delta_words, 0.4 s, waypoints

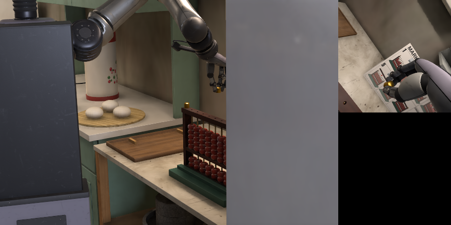R 132 345 1595, 0 100 0, 78 0 62, 7, tips 13 28 104, 20 47 105, 5 49 105, -8 37 46. Base. Camera 628, -1 25 97, 100 3 0

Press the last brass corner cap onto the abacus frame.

R right 18 down 1 near 89 cw 10 close 7t502512496i499493497m500494497r500500500 B500500500
